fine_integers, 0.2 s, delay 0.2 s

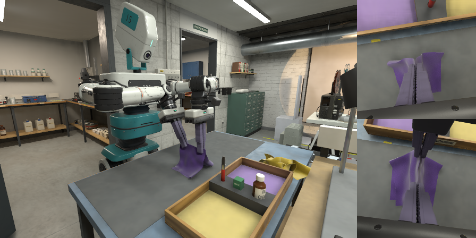R 415 -3 104, 52 0 -86, 0 -100 0, 3. L 502 -1 103, 6 0 -100, 0 -100 0, 3. Base. Camera 892 -532 364, -68 70 -20, 72 70 -1
41482,-263,10383,-30246,-8,-8410,278,50178,-93,10286,-31379,65,-1001,329,0,0,0

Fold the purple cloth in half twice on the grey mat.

41939,-246,13489,-29508,-19,-10780,342,50200,-126,15523,-31228,67,-3498,379,-8,-4,-1
